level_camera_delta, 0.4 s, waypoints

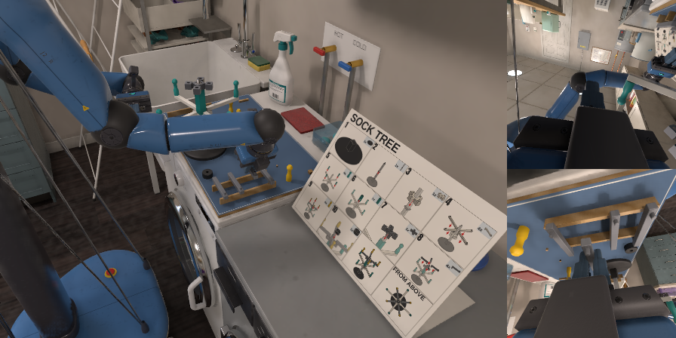R -11 639 827, -19 86 47, -91 2 -42, 11. L -327 552 927, 28 0 -96, 96 0 28, 0. Base. Camera 1570, 0 62 79, 100 0 0

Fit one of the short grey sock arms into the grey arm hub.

R415387538513530495489 L499500500 B500500500
